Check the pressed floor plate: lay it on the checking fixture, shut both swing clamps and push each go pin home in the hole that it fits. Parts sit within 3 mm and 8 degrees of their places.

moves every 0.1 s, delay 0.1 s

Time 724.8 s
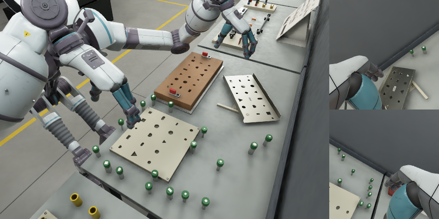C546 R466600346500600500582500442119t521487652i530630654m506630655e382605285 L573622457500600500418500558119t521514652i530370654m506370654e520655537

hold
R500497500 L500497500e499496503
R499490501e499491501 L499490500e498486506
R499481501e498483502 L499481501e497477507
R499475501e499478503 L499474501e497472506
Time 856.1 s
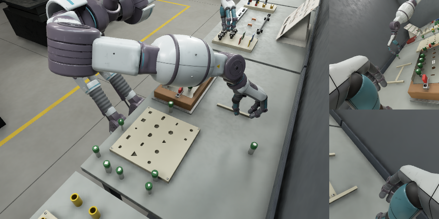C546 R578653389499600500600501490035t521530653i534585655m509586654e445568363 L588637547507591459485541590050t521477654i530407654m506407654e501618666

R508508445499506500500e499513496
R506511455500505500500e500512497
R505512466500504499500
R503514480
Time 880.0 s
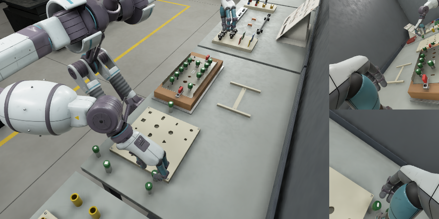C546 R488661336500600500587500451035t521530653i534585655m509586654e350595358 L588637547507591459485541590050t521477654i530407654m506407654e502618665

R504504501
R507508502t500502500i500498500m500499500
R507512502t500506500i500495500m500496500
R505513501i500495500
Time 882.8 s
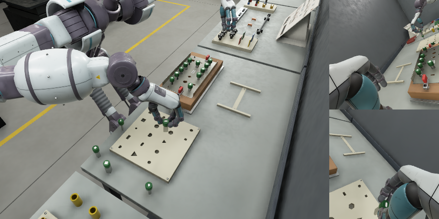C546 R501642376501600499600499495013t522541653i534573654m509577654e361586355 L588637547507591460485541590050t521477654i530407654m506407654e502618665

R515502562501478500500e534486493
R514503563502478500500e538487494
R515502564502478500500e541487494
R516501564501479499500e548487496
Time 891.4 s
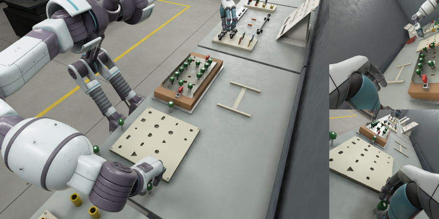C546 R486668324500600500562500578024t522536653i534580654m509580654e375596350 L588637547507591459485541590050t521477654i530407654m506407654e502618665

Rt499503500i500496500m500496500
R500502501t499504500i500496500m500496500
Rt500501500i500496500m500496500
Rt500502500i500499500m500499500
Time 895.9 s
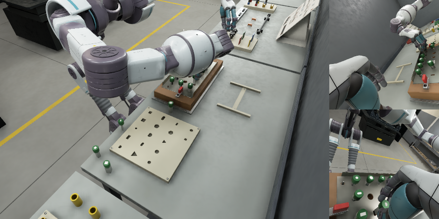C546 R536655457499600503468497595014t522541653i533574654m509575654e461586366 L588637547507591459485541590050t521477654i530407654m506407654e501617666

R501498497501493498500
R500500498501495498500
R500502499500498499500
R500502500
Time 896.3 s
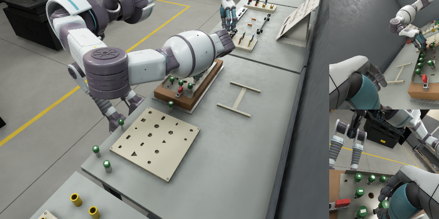C546 R536655456501600504462497592014t522541653i533574654m509575654e461587367 L588637547507591459485541590050t521477654i530407654m506407654e501617666

R499503500
R499503500
R500503500
hold
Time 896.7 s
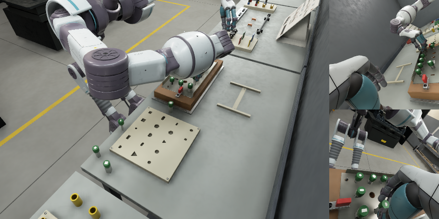C546 R536656456501600503461498592014t522541653i533574654m509575654e461588366 L588637547507591459485541590050t521477654i530407654m506407654e501617666

R500501500
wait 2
R500504500
R500508500t499515495
R500510500e502502501
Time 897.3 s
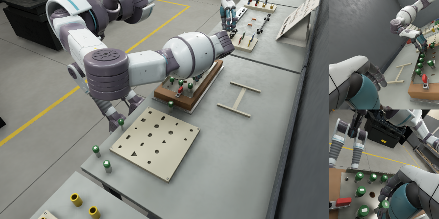C546 R536657456501600503462497592014t522541653i533574654m509575654e461589366 L588637547507591459485541590050t521477654i530407654m506407654e501617666

R500508499
R500505499
Rt500512497i499494498m500494497
R500501499t500504499i500498499m500498499
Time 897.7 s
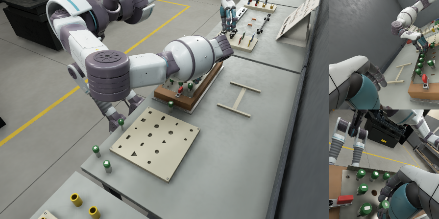C546 R536660456501600503462497592014t521540653i533574654m509575654e461590366 L588637547507591459485541590050t521477654i530407654m506407654e501618666

Rt500499500i500501500m500501500
R500500499
Rt500499500i500501500m500501500
Rt500499500
Rt500497500i500503500m500503500
Rt500493500i499508500m500507500
Rt500492500i499511500m500510500
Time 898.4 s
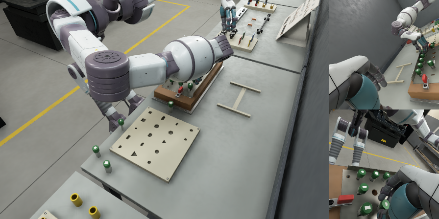C546 R536660456501600503462498592021t521537653i534578655m509579654e461590366 L588637547507591459485541590050t521477654i530407654m506407654e501618665

Ri500507500
Rm500503500
Rm500499500
Ri500499500
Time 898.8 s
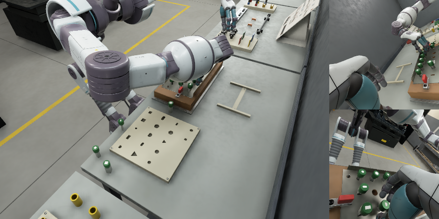C546 R536660456501600503462498592036t521530653i534586655m509587654e461590366 L588637547507591459485541590050t521477654i530407654m506407654e501618665

hold
hold
R499493498
R496485494500498500500
R485479484500493500500e488490494
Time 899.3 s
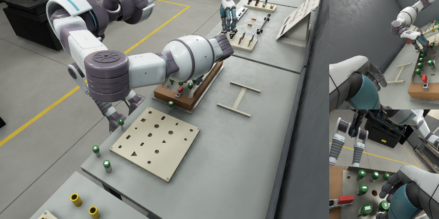C546 R536658455501600503461498592035t521530653i534585655m509586654e461590366 L589637547507591459485541590050t521477654i530407654m506407654e501618666

R474479473499487501500e480487490
R466485462498481501500e476492488
R462495454498477501500e474498487
R461505453498476501500e472504486
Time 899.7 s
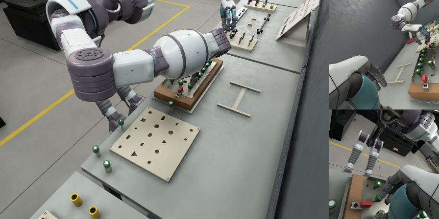C546 R524651442501600502442499581035t521530653i534585655m509586654e453585362 L588637547507591459485541590050t521477654i530407654m506407654e501617666

R463511456498478501500e472504487
R470518466498483501500e479505491
R479524476498488502500
R489522487498493502500
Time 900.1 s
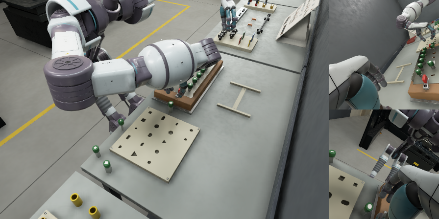C546 R509656425501600501421500561035t521530653i534585655m509586654e440588356 L588636547507591459486541590050t521477654i530407654m506407654e501618665

R496516494
R500507499
hold
R500500500
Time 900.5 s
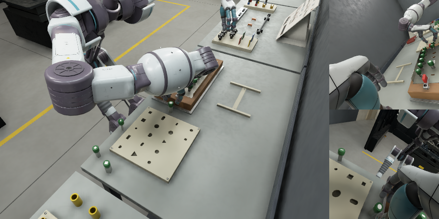C546 R507662423500600500418500558035t521530653i534585655m509586654e439591356 L589637547507591459485541590050t521477654i530407654m506407654e501617666

hold
hold
R498503499
R497506499t501501500i500498500m500498500
R497509499t501504500i500495500m500495500
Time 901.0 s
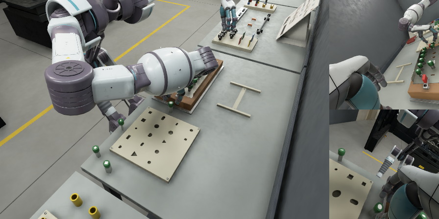C546 R507663423500600500418500558035t521530653i534585655m509586654e439591356 L588637547507591459485541590050t521477654i530407654m506407654e501617666

R497511500
R499512501t500504500i500495500m500495500e501502500
R500510501t500503500i500495500m500495500
R500506501t500503500i500495500m500495500
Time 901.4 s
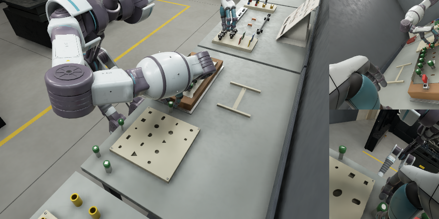C546 R506667423500600500419500558026t522534653i534580655m509581654e439593355 L588637547507591460485541590050t521477654i530407654m506407654e501617666

R500504500t500503500i500495500m500495500
Rt500503500i500495500m500495500
R500502500t500503500i500495500m500495500
R500501500t500499500i500499500m500499500
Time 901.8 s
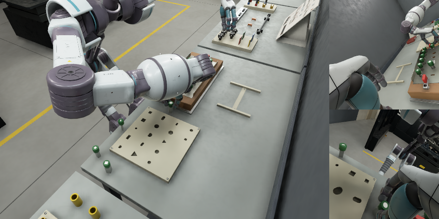C546 R506669423500600500418500558018t522537653i534575655m509575655e439594355 L588637547507591459485541590050t521477654i530407654m506407654e501618666

Rt500506499i499497499m500498499
Rt501513497i499495498m500495497
Rt501518495i499492497m500493496
R500499500m500493496
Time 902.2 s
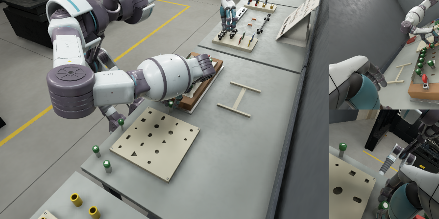C546 R506669423500600500418500558015t522538653i534573655m509574654e439594355 L588637547507591459485541590050t521477654i530407654m506407654e501618666

R500494500t501517495i498491497m500491497
R500487500
R501476501
R501464503500502500500m499491496e497483500
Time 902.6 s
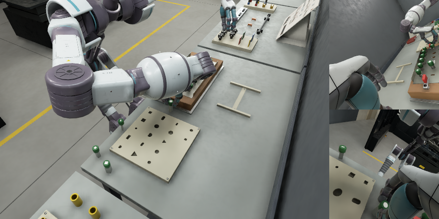C546 R506666423500600500419500558014t522539653i534572655m509573655e438593355 L588637547507591459485541590050t521477654i530407654m506407654e501618666

R505455511500507500500e498476501
R509453521500513500500e503477504
R516460535501521500500e508480506
R521475546502529501500e510485506
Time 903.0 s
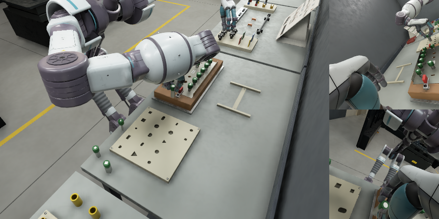C546 R509646429500600499428501569014t522539653i534572655m509573654e438584356 L588636547507591459486541590050t521477654i530407654m506407654e502618665

R524487552502534501500e512488507
R525495554502535500500e512490507
R523506551502532500500e512494506
R520514544502527499500e513500506
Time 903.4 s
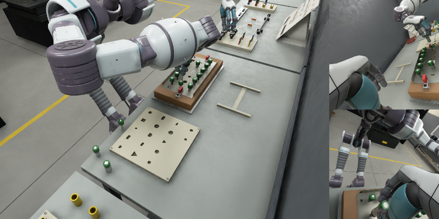C546 R519642452498600500469499595014t522539653i533572655m509573654e444578360 L588637547507591460485541590050t521477654i530407654m506407654e502618665

R513522529502518498500e508504503
R506525514502509498500e504510500
R502520505502504499500e501511498
R500514502e501508499
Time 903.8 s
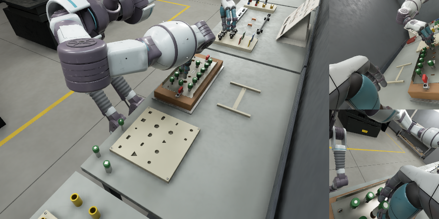C546 R524651463499600501491499600014t522539653i533572655m509573654e450578362 L589637547507591459485541590050t521477654i530407654m506407654e501618666

R501508500
R501505501
R501503501
R500501500
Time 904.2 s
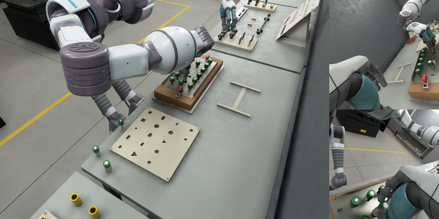C546 R525654463499600502492498600014t522539653i533572655m509573654e450580362 L588637547507591459485541590050t521477654i530407654m506407654e501617665

hold
hold
R500502501500500499500
R501504502499500498500
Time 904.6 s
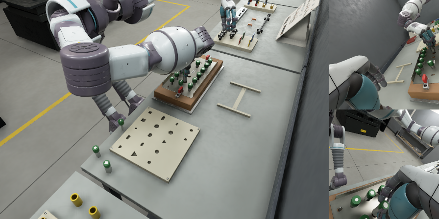C546 R525654463500600502492498600014t522539653i533572655m509573654e450581362 L588637547507591459485541590050t521477654i530407654m506407654e501617666

R501504501
R500503501
R500504500
R500503500
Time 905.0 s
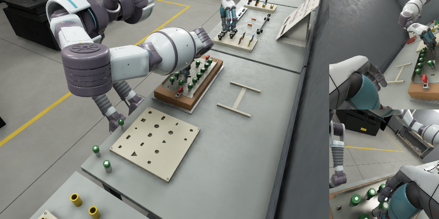C546 R525656464501600501492499600014t522539653i533572655m509573654e450581362 L588637547507591459485541590050t521477654i530407654m506407654e501617666

hold
R500500500
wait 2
R500504500
R500508500
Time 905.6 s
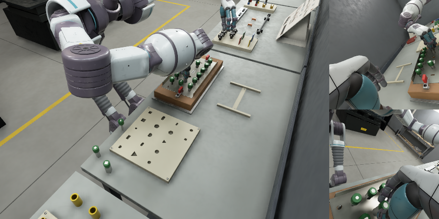C546 R525657463501600501492499600014t522539653i533572655m509573654e451582362 L588637547507591459485541590050t521477654i530407654m506407654e501617666

R500510500e502502501
R500508500
R500505500
R500503500t502513496i499494498m500494497
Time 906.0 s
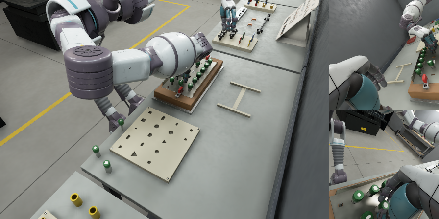C546 R525661463501600501492499600014t522539653i533572655m509573654e451583362 L588637547507591460485541590050t521477654i530407654m506407654e501618666

Rt501504499i500498499m500498499
Rt500499500i500501500m500501500
hold
Rt500499500i499501500m500501500
Rt500499500m500501500
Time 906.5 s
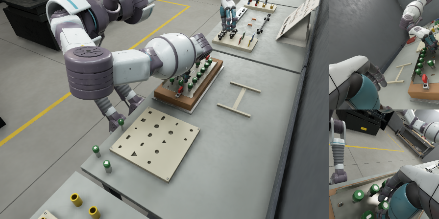C546 R525661463501600501492499600017t522537653i534574655m509575655e451584362 L588637547507591459485541590050t521477654i530407654m506407654e501618666

Rt500497500i500503500m500503500
Rt500493500i500509500m500509500
Rt500491500i500513499m500512499
Rt500495500i500509500m500508500
Rt500499500i500504500m500503500
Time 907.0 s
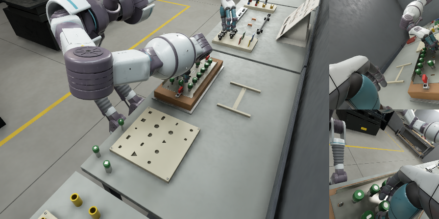C546 R525661463501600501492499600031t522531653i533582654m509583655e451584362 L588637547507591459485541590050t521477654i530407654m506407654e501618666

Rt500502500
Ri500499500
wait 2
R500492500
R499483497500501500500
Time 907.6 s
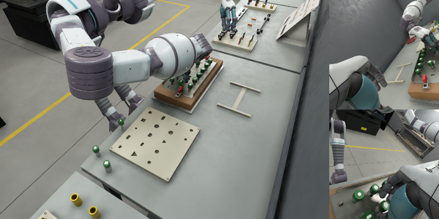C546 R525661463501600501492499600035t522530653i533586654m509586655e451584362 L588637547507591459485541590050t521477654i530407654m506407654e501618666

R492477486500503500500e480487493
R483477474500505500500e465487487
R473486460500508500500e448495481
R466497451500509501500e437501479
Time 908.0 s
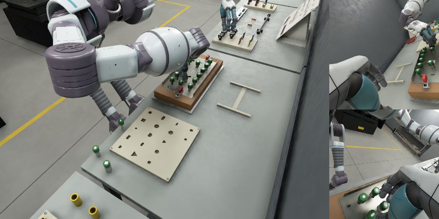C546 R520652456502600501497499600035t522530653i533586654m509586655e443579359 L589637547507591459485541590050t521477654i530407654m506407654e501618665

R464503447500510501500e431506481
R467502447500511501500e430508485
R467500446499511501500e430508490
R465500445499510501500e431510495
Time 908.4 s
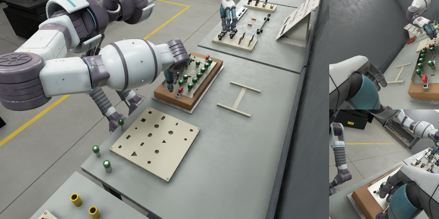C546 R505652433501600501513498599035t522530653i533586654m509586655e413581350 L588637547507591459485541590050t521477654i530407654m506407654e501618665

R463500444499510501500e428510499
R462500443499511501500e430512504
R461500443499511501500e431515508
R460501445499510501500e437515512
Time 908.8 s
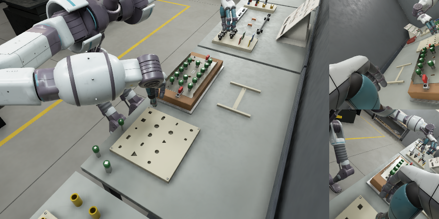C546 R489652408501600501529499596035t522530653i533586654m509586655e382586350 L588637547507591459485541590050t521477654i530407654m506407654e501618666

R463500446499510501500e443514514
R466499445499510501500e451514515
R466500444499510502500e457514515
R466502443499510502500e461513516
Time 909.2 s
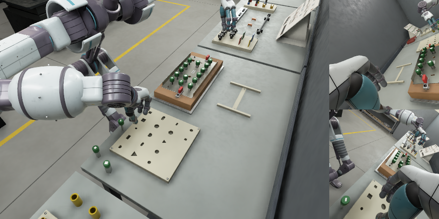C546 R473652385502600500543499590035t522530653i533586654m509586655e355593356 L588637547507591459485541590050t521477654i530407654m506407654e501618666

R467503443500510501500
R469504445499510501500
R469507448499510501500
R469509452499509501500
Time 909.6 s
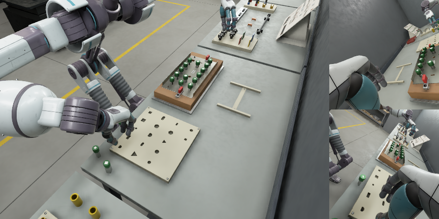C546 R458654361501600500557499582035t522530653i533586654m509586655e340599363 L588637547507591459485541590050t521477654i530407654m506407654e501618666

R473512459499508501500
R481514468499506501500
R490514480499504501500
R496512491
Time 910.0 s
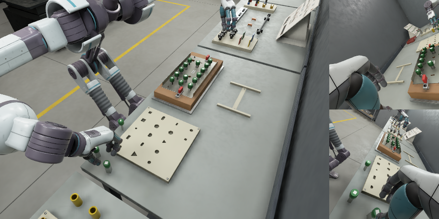C546 R447659345500600501565499576035t522530653i533586654m509586655e333602368 L588637547507591459485541590050t521477654i530407654m506407654e501618666

hold
R500502499
R500500500
hold
hold
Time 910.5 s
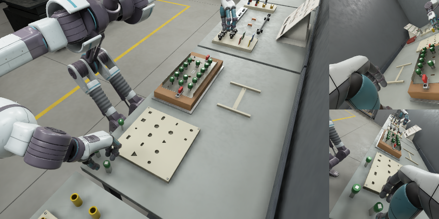C546 R447661344500600500566500575035t522530653i533586654m509586655e333602368 L588637547507591459485541590050t521477654i530407654m506407654e501618666

R501503502
R501507504t500501500i500499500m500498500
R500510503t500504500i500496500m500495500
R499512502
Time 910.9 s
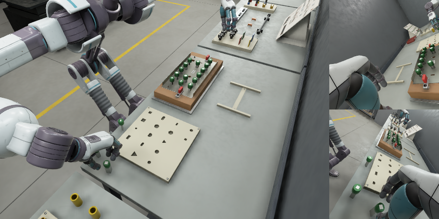C546 R447663345500600500566500575034t522531653i533585654m509585655e332602368 L588637547507591459485541590050t521477654i530407654m506407654e501618666

R500512501t500504500i500496500m500495500
R500511501t500504500i500496500m500495500
R501507500i500496500m500495500
R501504500t500503500i500495500m500495500
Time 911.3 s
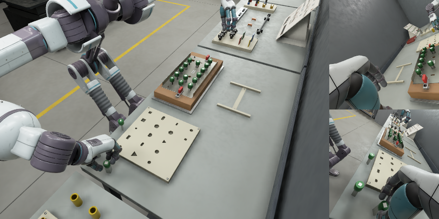C546 R447668345500600500566500575023t522536653i533580655m509579655e332602368 L588637547507591460485541590050t521477654i530407654m506407654e501618666

R500503500t499504500i500495500m500495500
R500502500i500495500m500495500
R500501500t500502499i500499499m500499499
Rt501508498i499497499m500497498
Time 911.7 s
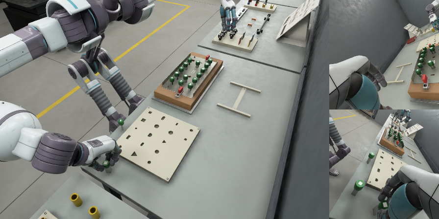C546 R447669345500600500566500575017t521538654i534575655m509574655e333602368 L588637547507591459485541590050t521477654i530407654m506407654e501618666

Rt502515496i499494498m500494497
Rt502517495i499492498m500492497
Ri499491497m499491496
R500495500t502516495
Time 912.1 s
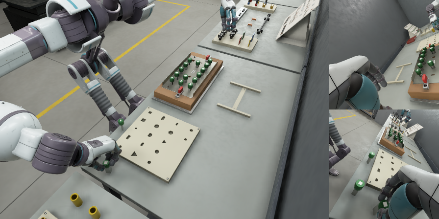C546 R447669345500600500566500575014t522540653i534575655m509574654e333602368 L588637547507591459485541590050t521477654i530407654m506407654e501618666

R500488500
R502476503m500492497
R504466508500501500500
R511461520500502500500
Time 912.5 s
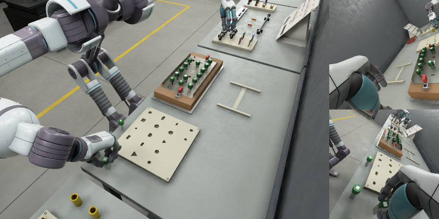C546 R448662346500600500566500575013t522540653i534575654m509573654e332602368 L588637547507591460485541590050t521477654i530407654m506407654e501618666

R519462533500502500500
R525468543500503500500
R528475548501504500500
R528482551501504500500
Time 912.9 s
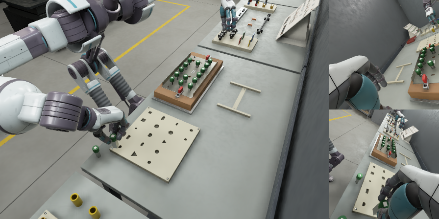C546 R456647361500600499569501572013t522540653i534575654m509573654e333601367 L588637547507591460485541590050t521477654i530407654m506407654e501618666

R528487553501503499500
R529492555501504499500
R531495556501504499500e523489488 Le500500501
R531497556501504499500e527485488
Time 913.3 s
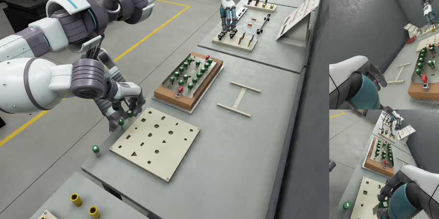C546 R469642384499600500573501568013t522540653i534575654m509573654e340598363 L588637547507591460485541590050t521477654i530407654m506407654e502618665

R534497560501504499500e534482484
R534499560501504499500e541480484
R534500558501504499500
R533500558501504498500
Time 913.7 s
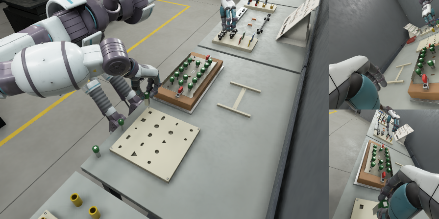C546 R483641409499600500577501564013t523540653i534575654m509573654e355591357 L588637547507591460485541590050t521477654i530407654m506407654e502618665

R532501559501504498500e557477488
R531499558501504499500e562472491
R530497557501504499500e566471496
R530499557501504498500e568473500
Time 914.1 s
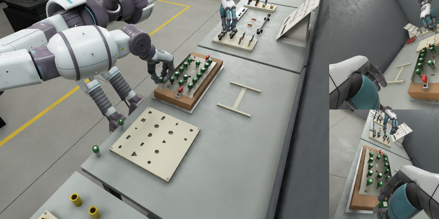C546 R497641434499600500581500559013t523540653i534575654m509573654e381580351 L588637547507591460485541590050t521477654i530407654m506407654e502618665

R530501557500505498500
R530503558500504499500
R532504559501504499500e583482518
R535503558501504498500e582485524
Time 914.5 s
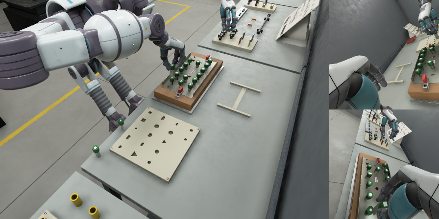C546 R509641459500600500585500553013t523540653i534575654m509573654e414569353 L588637547507591460485541590050t521477654i530407654m506407654e502618665

R536501558501504498500e580486531
R535499558501504499500e577490536
R533497559500504499500e573492541
R533498559500504498500e568495544
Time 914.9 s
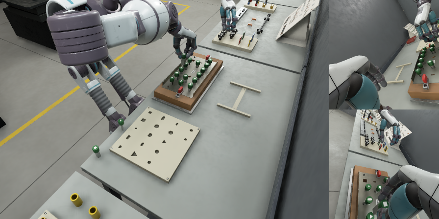C546 R524642484500600501588500548013t523540653i534575654m509573654e449562366 L588637547507591460485541590050t521477654i530407654m506407654e502618665

R533501558501504498500t500516495i498491497e562496547
R529507551501504499500e554503545 L500500500500500500500
R523514542500503499500e544508538 L500500500
R514520527500502498500e530514524
